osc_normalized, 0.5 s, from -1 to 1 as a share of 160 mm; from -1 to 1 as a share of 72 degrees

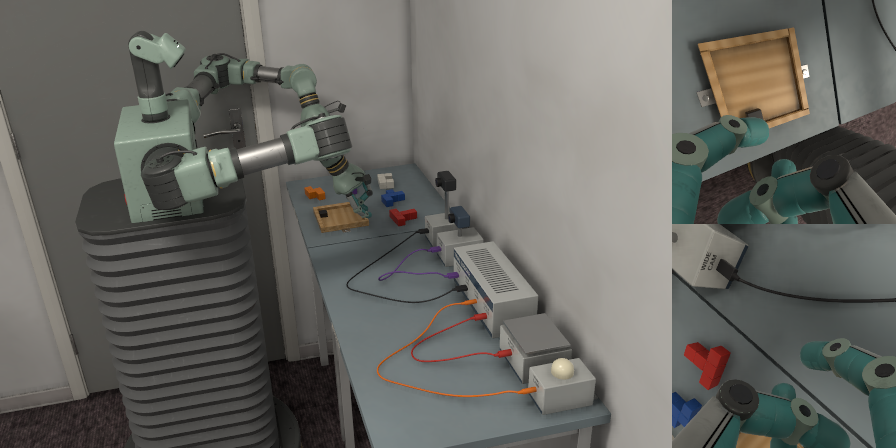R 546 50 142, 49 1 -87, -87 -1 -49, 31, tips 0 29 102, 19 11 147, -19 10 146. L 481 340 208, 16 -44 -88, 30 -83 47, 31, tips 0 -29 102, 18 -10 147, -18 -11 146. Base. Camera 172 -1721 1033, 14 88 -46, 98 -19 -7

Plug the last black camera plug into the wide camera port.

[-0.005, 0.002, 0.003, 0.000, 0.000, 0.000, 0.57, 0.000, 0.000, 0.000, 0.000, 0.000, 0.000, 0.000, 0.000, 0.000, 0.001, 0.000, 0.000, 0.000, 0.000, 0.000, 0.56, 0.000, 0.000, 0.000, 0.000, 0.000, 0.000, 0.000, 0.000, 0.000, 0.000, 0.000, 0.000]
